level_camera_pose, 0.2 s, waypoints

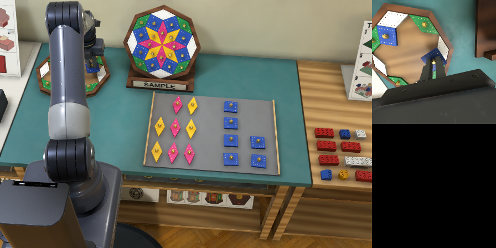R -313 1221 1226, 0 100 9, 100 0 -1, 11. Base. Camera 1296, 3 79 61, 100 -4 0
R422805557500600509600500499011 B500500500

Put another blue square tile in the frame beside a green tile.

R417805569500599510600500500000
